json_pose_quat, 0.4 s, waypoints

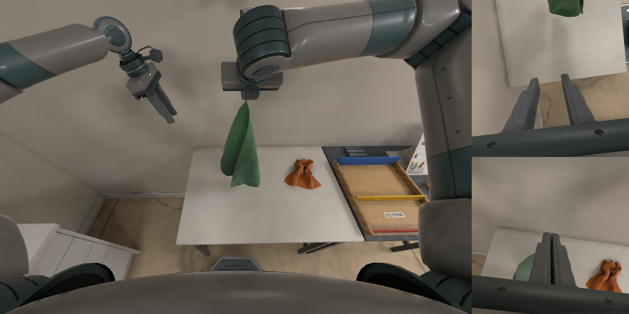R 583 -31 561, 70 2 -71, 2 -100 0, 2. L 618 243 453, 1 -26 -97, -100 -2 -1, 36. Base. Head 0 52. Camera 132 2 828, 61 0 -79, 0 -100 0
{"right": {"position": [0.583, -0.031, 0.561], "rotation": [0.005, -0.925, -0.010, -0.380], "gripper": 0.002}, "left": {"position": [0.618, 0.243, 0.453], "rotation": [0.089, 0.708, -0.694, 0.095], "gripper": 0.036}, "base": [0.000, 0.000, 0.000], "head": [-0.001, 0.907]}

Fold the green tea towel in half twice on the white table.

{"right": {"position": [0.584, -0.030, 0.562], "rotation": [0.005, -0.925, -0.009, -0.380], "gripper": 0.000}, "left": {"position": [0.619, 0.243, 0.454]}, "head": [0.014, 0.906]}
